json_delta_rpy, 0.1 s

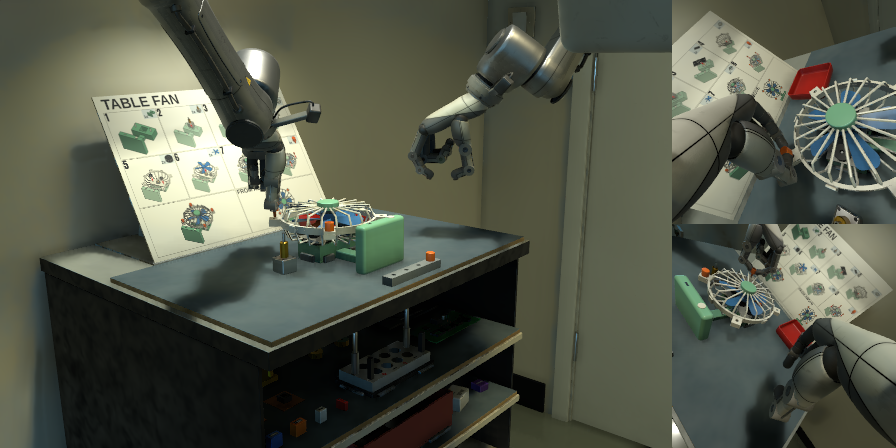R 563 -232 118, 0 0 -100, 84 54 0, 16, tips 16 28 122, 18 73 124, 7 47 80, -11 44 71. L 679 43 89, 0 0 -100, -79 61 0, 0, tips 18 -39 123, 19 -62 124, 7 -47 71, -11 -45 63. Camera -245 675 346, 75 -62 -25, -64 -77 -2

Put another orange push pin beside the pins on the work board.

{"left": {"position": {"x": 0.3, "y": -0.6, "z": 2.1}, "rotation": {"roll": 0.0, "pitch": 0.1, "yaw": 0.5}}}
